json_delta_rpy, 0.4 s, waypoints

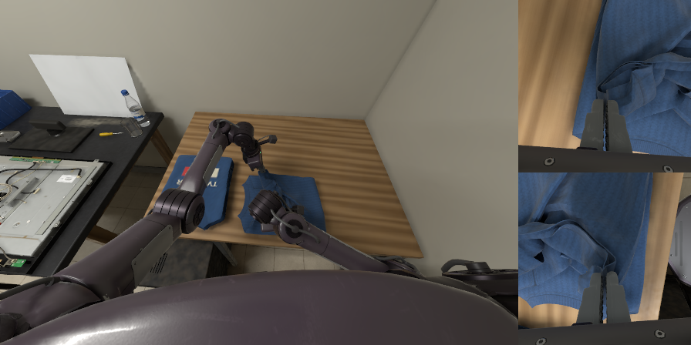R 359 -66 117, 26 -13 -96, -97 1 -26, 4. L 569 -61 115, -1 -32 -95, -100 1 1, 2. Base. Head -5 54. Camera 129 -8 706, 58 -5 -81, -9 -100 0

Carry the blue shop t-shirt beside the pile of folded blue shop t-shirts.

{"right": {"position": {"x": 1.8, "y": 24.9, "z": -18.3}, "rotation": {"roll": -5.2, "pitch": -1.9, "yaw": -9.2}, "grip": 0.04}, "left": {"position": {"x": 3.1, "y": 7.2, "z": -17.9}, "rotation": {"roll": -6.9, "pitch": -0.1, "yaw": -7.6}, "grip": 0.04}}
